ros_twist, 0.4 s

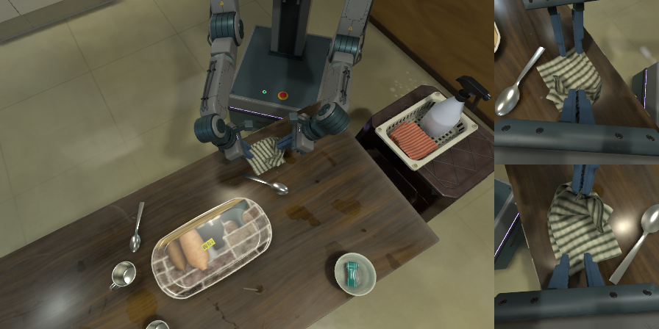R 655 18 532, -24 44 -87, 87 49 1, 22. L 619 117 562, 10 -60 -79, -99 -17 0, 2. Camera 1104 171 1418, -41 -15 -90, -28 96 -3

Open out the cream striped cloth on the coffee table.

right_twist: {linear: {x: 0.001, y: 0.004, z: -0.038}, angular: {x: 0.00, y: 0.00, z: 0.03}}
right_gripper: {position: 0.022}
left_twist: {linear: {x: 0.000, y: 0.000, z: 0.000}, angular: {x: 0.00, y: 0.00, z: 0.00}}
left_gripper: {position: 0.000}
